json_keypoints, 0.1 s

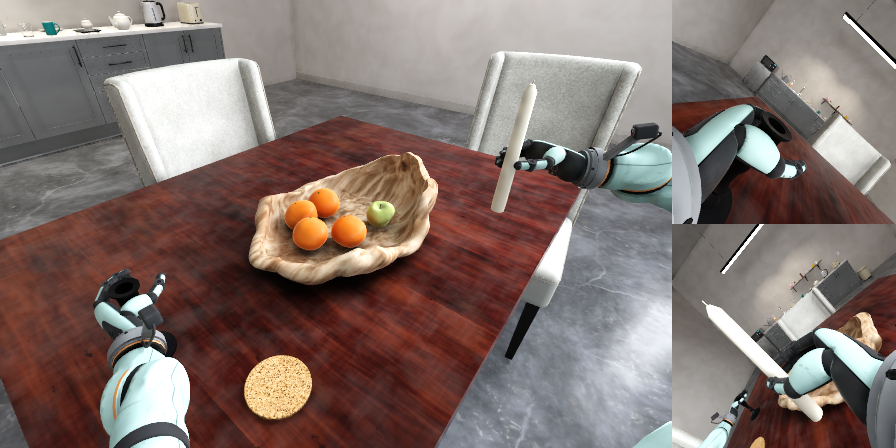R 520 118 271, -36 93 1, 93 36 2, 15, tips 13 22 104, 18 50 105, 3 50 105. L 457 696 123, 99 -14 0, -14 -99 0, 42, tips 13 -12 104, 18 -67 106, 4 -66 105. Camera 39 430 496, 82 -7 -56, -8 -100 0
{"right": {"points": [563.1, 5.7, 270.6, 503.5, 111.3, 271.1, 536.1, 123.9, 271.9], "thumb": [13.0, 22.4, 104.4], "index": [17.7, 50.1, 105.2], "middle": [2.7, 49.8, 104.9]}, "left": {"points": [337.8, 712.8, 123.1, 452.5, 665.9, 123.3, 460.9, 727.0, 123.3], "thumb": [12.8, -12.0, 104.5], "index": [17.7, -66.7, 105.6], "middle": [3.6, -65.9, 105.1]}}

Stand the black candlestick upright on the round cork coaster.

{"right": {"points": [563.2, 5.7, 270.7, 510.3, 113.9, 271.3, 529.4, 121.3, 271.8], "thumb": [12.9, 32.4, 101.7], "index": [17.7, 44.7, 104.0], "middle": [3.1, 45.8, 103.1]}, "left": {"points": [337.9, 712.8, 123.1, 453.1, 670.0, 123.3, 460.4, 722.8, 123.3], "thumb": [12.8, -16.1, 104.5], "index": [17.7, -61.2, 105.5], "middle": [3.6, -60.8, 105.1]}}
